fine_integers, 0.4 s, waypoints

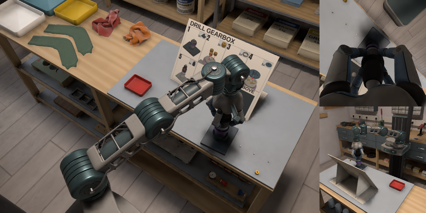R 619 -70 157, 0 1 -100, 4 100 1, 52, tips 0 -35 156, 35 0 157, 0 36 157, -35 0 157. Camera 13 -276 1063, 46 39 -80, 59 -81 -6
61944,-7012,15661,-595,-31363,-94,5167,0,-3512,15650,3528,0,15682,0,3556,15695,-3540,0,15707

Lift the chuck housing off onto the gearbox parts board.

61922,-7070,21108,-605,-31368,-102,3682,0,-1319,14754,164,0,13998,0,58,13941,-80,0,14015
